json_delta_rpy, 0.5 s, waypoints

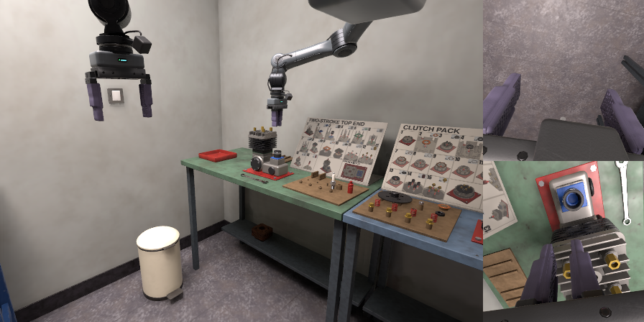R 514 -344 253, 1 0 -100, 10 99 0, 19. L 325 458 361, 0 0 -100, 0 -100 0, 94. Base. Camera -265 686 403, 68 -68 -25, -71 -70 -1

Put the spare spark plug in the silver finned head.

{"right": {"position": {"x": -168.4, "y": 19.4, "z": -67.3}, "rotation": {"roll": 0.3, "pitch": 0.0, "yaw": 25.8}, "grip": 0.37}, "left": {"position": {"x": 0.0, "y": 0.0, "z": 0.1}}, "base": {"forward": -0.1, "left": 0.0, "turn_left": 0.0}}
